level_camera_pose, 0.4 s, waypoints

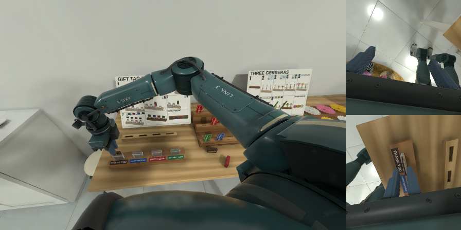R -243 420 257, 0 100 -2, -9 2 100, 15. L -485 320 23, 0 100 0, 88 0 47, 110. Base. Head -28 42. Camera 533, 0 67 74, 100 0 0
R439605314500600498491502600015 L379580256500600500588500547110 B500500500 E500500

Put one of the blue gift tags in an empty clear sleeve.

R476604322500600498491502600019
